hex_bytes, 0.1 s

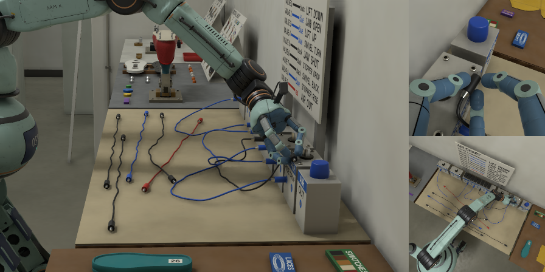R 193 440 1405, 34 49 -80, -92 35 -18, 15, tips 0 -18 147, 13 8 146, -13 8 146. Base. Camera 1344, 1 28 96, 100 -2 0

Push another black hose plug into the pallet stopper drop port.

800800800800800800E2E8008008007E37F88058197F1805800800800
